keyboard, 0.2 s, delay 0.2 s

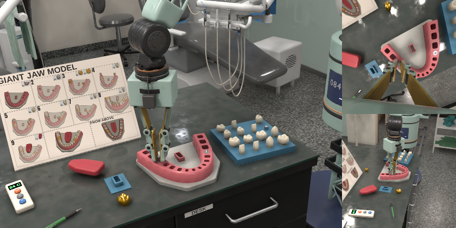R -74 613 987, -1 100 0, 98 1 -19, 12. Base. Camera 689, -3 45 89, 100 6 0

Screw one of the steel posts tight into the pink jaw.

> e13 x5
